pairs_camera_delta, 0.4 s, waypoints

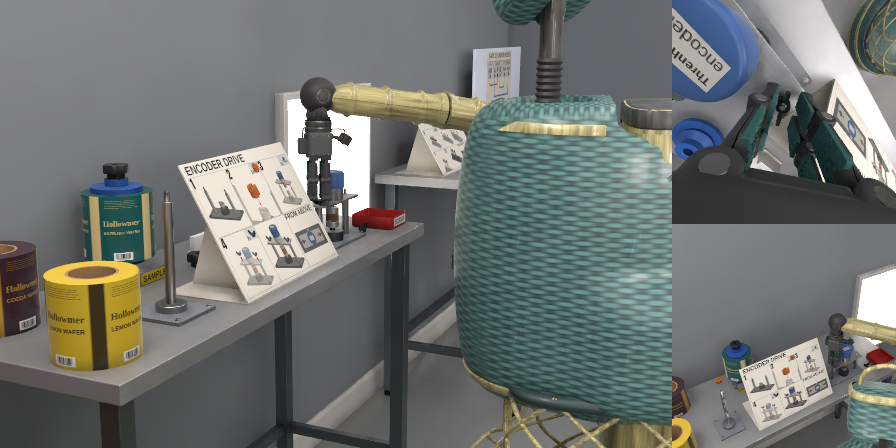R -42 -77 2189, 0 98 20, 14 20 -97, 22. Camera 519, 0 -98 -21

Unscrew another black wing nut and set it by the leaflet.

position x=+0 y=-16 z=-3 rotation rx=+0.0 ry=+32.5 rz=+6.9 grip=+3
